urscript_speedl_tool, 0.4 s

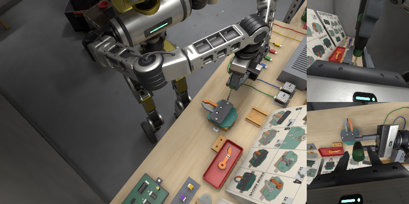R 207 618 432, 1 100 0, 52 -1 86, 55. L 204 681 437, -63 1 -78, -78 0 63, 26. Base. Camera 881, -13 86 49, 99 15 0

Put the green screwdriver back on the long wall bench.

speedl(in_tool([0.003, -0.051, -0.102, 0.00, 0.00, 0.13]), a=5) # right
rq_move(35) # right
speedl(in_tool([0.001, -0.001, -0.022, 0.02, -0.18, -0.19]), a=5) # left
rq_move(255) # left
set_base([0.000, 0.000, 0.000])
